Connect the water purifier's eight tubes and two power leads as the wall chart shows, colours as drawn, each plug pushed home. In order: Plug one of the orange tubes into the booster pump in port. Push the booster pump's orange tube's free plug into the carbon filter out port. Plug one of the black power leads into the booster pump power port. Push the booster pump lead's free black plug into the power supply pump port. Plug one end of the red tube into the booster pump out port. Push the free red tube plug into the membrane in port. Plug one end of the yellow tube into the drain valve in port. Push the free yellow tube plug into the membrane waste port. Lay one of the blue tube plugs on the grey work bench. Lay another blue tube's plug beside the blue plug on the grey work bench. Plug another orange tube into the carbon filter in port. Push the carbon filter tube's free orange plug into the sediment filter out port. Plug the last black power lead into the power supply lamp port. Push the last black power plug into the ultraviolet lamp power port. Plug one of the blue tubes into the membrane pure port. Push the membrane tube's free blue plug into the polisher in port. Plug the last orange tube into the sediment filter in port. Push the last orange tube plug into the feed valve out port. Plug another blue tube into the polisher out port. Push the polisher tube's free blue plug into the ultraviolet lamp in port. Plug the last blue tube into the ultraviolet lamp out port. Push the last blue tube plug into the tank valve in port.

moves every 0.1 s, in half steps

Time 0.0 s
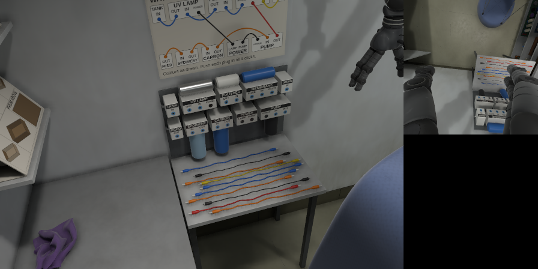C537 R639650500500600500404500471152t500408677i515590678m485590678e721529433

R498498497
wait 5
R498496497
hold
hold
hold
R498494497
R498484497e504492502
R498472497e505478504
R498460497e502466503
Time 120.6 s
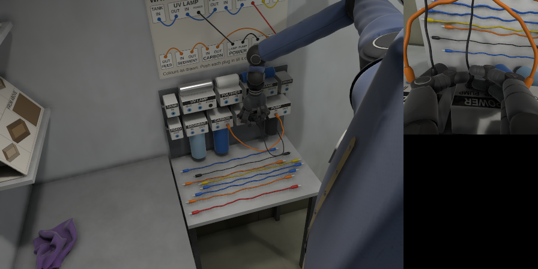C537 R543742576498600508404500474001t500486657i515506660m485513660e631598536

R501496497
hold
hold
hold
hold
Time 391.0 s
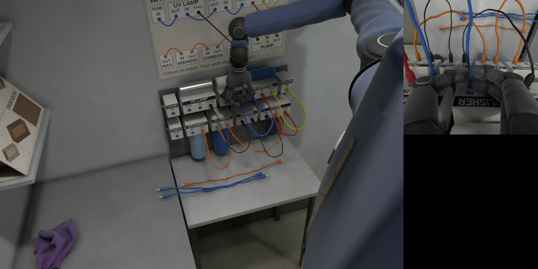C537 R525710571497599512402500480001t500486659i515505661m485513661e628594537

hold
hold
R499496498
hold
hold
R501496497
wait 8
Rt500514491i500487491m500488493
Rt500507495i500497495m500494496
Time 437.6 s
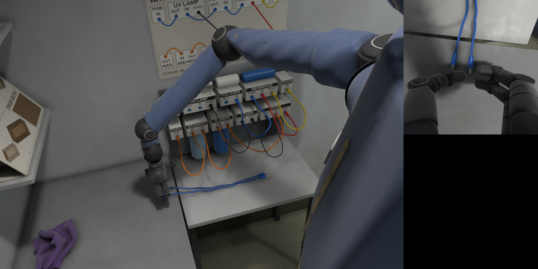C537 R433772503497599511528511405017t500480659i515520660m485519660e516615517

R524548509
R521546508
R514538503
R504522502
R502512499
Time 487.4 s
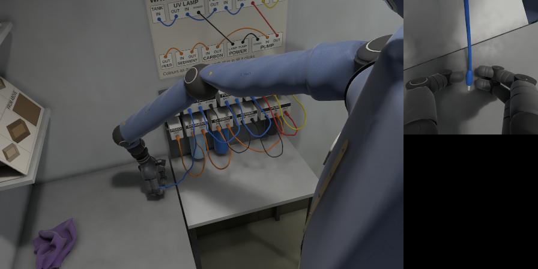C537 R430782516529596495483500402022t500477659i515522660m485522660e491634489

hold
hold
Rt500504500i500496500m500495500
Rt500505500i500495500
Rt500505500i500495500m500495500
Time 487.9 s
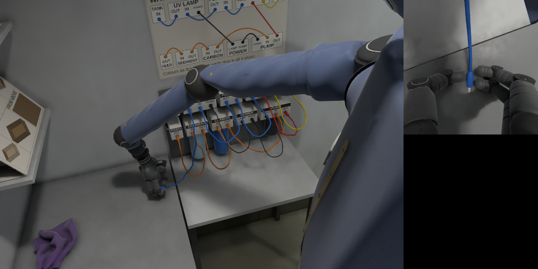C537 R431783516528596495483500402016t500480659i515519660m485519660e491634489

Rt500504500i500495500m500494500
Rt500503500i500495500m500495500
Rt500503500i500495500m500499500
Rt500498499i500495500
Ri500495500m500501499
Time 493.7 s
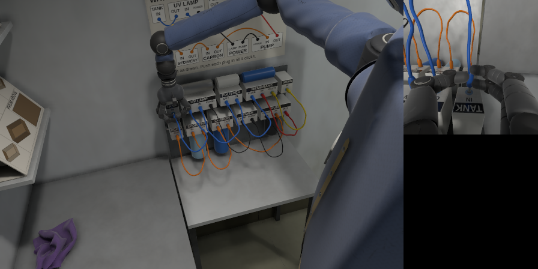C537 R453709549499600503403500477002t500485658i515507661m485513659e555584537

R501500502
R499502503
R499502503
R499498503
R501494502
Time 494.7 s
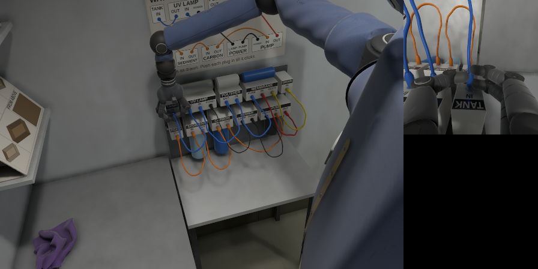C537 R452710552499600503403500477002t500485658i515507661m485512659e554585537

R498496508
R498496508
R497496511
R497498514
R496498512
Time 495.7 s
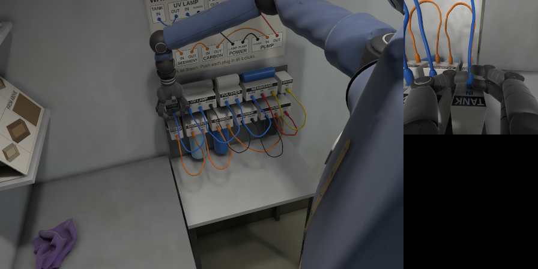C537 R452710554499600504403500477002t500485658i515507661m485512659e554585536

hold
hold
R502496496
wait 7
Rm500488494
Rt500510494i500492494m500493496
Rt500501498i500504497m500500499
Rt500495501i500510499m500506501
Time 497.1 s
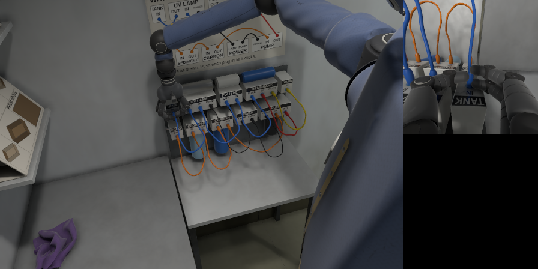C537 R452710554499600503403500477003t500485658i515508661m485513659e554585536

Rt500494501i500512499m500507501
Rt500494501i500510500m500507501
Rt500497500i500505500m500503500
Ri500501500
R501492494t500501500m500499500
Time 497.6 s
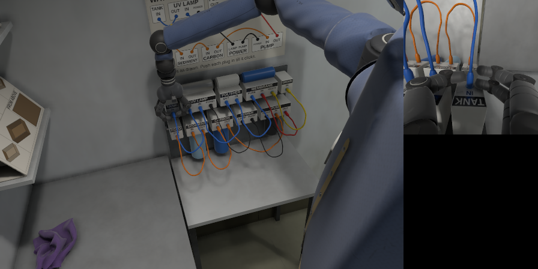C537 R452710554499600503403500477019t500479658i515520660m485520660e554585536

R502476492
R504460483
R505458455
R506462426
R505464402e499486498
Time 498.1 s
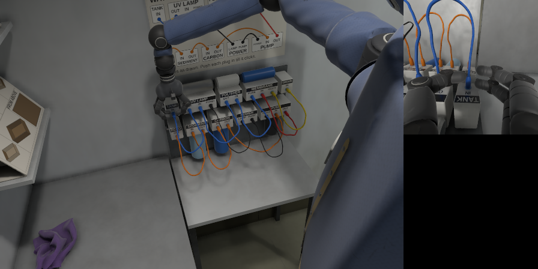C537 R453702545498600504403499477017t500480658i515519660m485519660e557582537

R507466387499498498500t500495500i500504500m500505500e493486497
R509474382498488497500t500487500i500513500m500513500e492494498
R506478381496478498500t500486501i500513500m500513500e482486494
R505486379496466498500m500510500e468464487
R502488379496458498500t500496500e465466486
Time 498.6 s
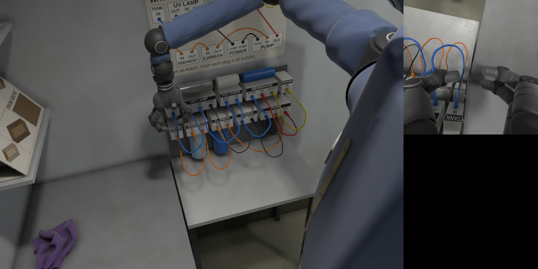C537 R454696514499600503407500462042t500466659i515531660m485531660e554575536

R504488389496458498500e467484488
R504490401496464498500e470494490
R503494418496472498500e470500490
R502496431496478498500e473500491
R501494448497486499500
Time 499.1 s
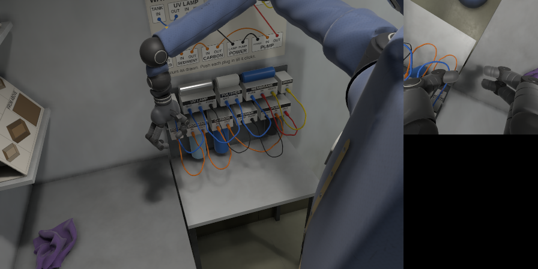C537 R455694489500600501423501436045t500465659i515533660m485533660e546571533

R501494460497492499500
R501496476
hold
R501496497500500500500
hold
hold
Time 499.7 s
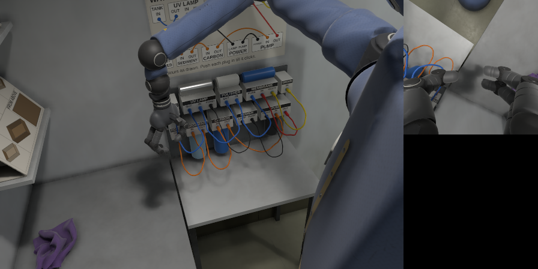C537 R455694484500600500426500433045t500465659i515533660m485533660e544571532

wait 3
R503498498
hold
hold
R501498497
hold
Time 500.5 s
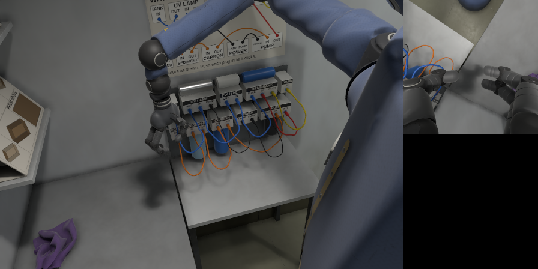C537 R455694484500600500426500433045t500465659i515533660m485533660e544571532

hold
hold
hold
hold
hold
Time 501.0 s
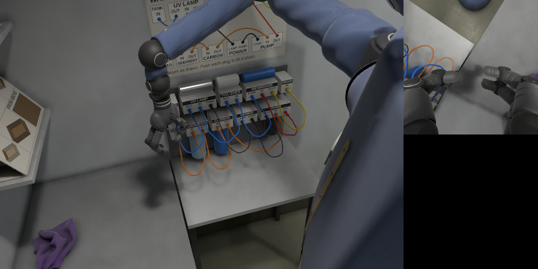C537 R455694484500600500426500433045t500465659i515533660m485533660e544571532

done
